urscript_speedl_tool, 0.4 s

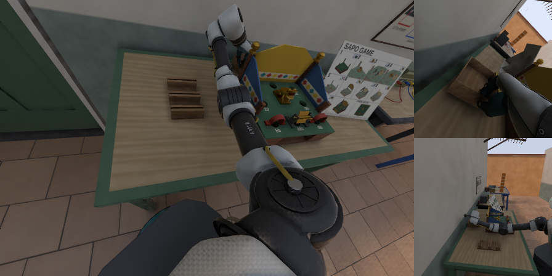R 260 357 670, 18 98 6, 94 -19 30, 0, tips 15 39 124, 24 52 126, 8 53 125, -9 41 58, -20 39 54. Base. Head -46 46. Camera 408, 19 84 51, 97 -22 0

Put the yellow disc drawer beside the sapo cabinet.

speedl(in_tool([-0.002, 0.009, -0.043, -0.02, 0.00, 0.00]), a=5)
rq_move(255)
set_thumb([0.000, 0.000, 0.000])
set_index([0.000, 0.000, 0.000])
set_middle([0.000, 0.000, 0.000])
set_ring([0.000, 0.000, 0.000])
set_little([0.000, 0.000, 0.000])
set_base([0.000, 0.000, 0.000])
set_head([0.00, 0.00])
